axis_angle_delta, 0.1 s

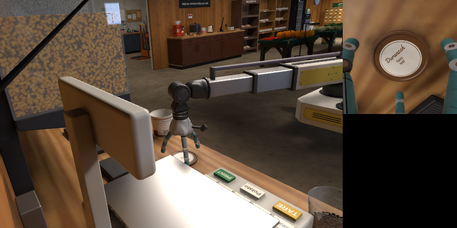R 325 693 30, 0 0 -100, -2 100 0, 142, tips 0 -82 147, 71 41 146, -71 41 147. Camera -351 1235 526, 75 -56 -36, -61 -79 -6

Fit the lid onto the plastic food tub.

position: 0.0 0.0 -0.3; thumb: 0.0 0.0 0.0; index: 0.0 0.0 0.0; middle: 0.0 0.0 0.0
